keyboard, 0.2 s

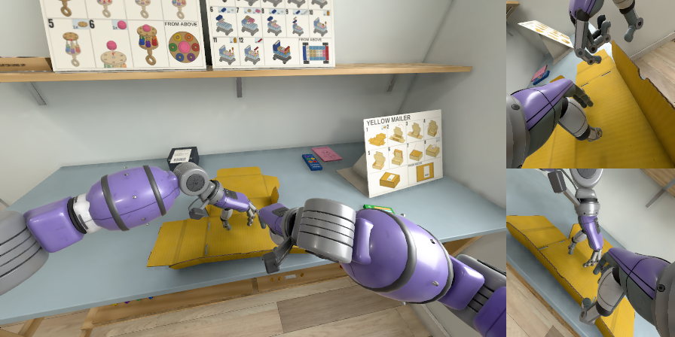R 41 390 242, -2 100 6, -39 -6 92, 35, tips 15 12 110, 15 81 112, 6 43 74, -10 40 66. L -49 447 329, -3 100 -1, -95 -3 -32, 53, tips 16 -19 125, 21 -84 127, 4 -90 125, -12 -92 122. Base. Head -6 35. Camera 478, 0 58 81, 100 0 0

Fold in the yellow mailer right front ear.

R> d22 r3 s7 q5 z4 thumb 0 -2 3 index 0 2 4 L> d13 s15 e1 l1 z13 thumb -1 22 1 index 1 -9 -1 middle 0 -1 0 ring 0 2 0
